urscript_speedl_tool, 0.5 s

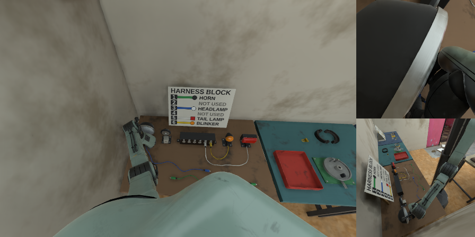R -225 944 511, -33 94 13, 93 34 -10, 0, tips 22 41 128, 25 68 131, 8 54 76, -14 52 68. Base. Head -51 52. Camera 973, 0 79 62, 100 0 0

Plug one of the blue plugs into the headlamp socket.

speedl(in_tool([0.009, 0.001, 0.001, -0.01, 0.27, 0.04]), a=5)
rq_move(255)
set_thumb([0.000, 0.000, 0.000])
set_index([0.000, 0.000, 0.000])
set_middle([0.000, 0.000, 0.000])
set_ring([0.000, 0.000, 0.000])
set_base([0.000, 0.000, 0.000])
set_head([0.00, 0.00])
